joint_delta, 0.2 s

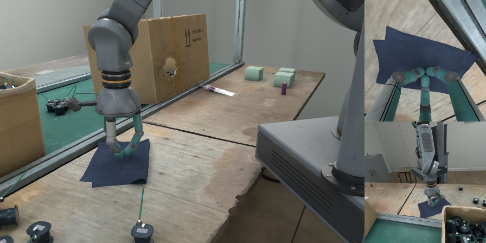R joints -64 46 99 -10 40 84, 283 468 784, 0 0 -100, 87 -50 0, 6, tips 0 -11 147, 10 5 147, -9 5 147. Torso joints 466. Camera -405 523 1115, 90 -26 -36, -27 -96 0

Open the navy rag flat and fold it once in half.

R500501501500498501499t500500500i500500500m500500500
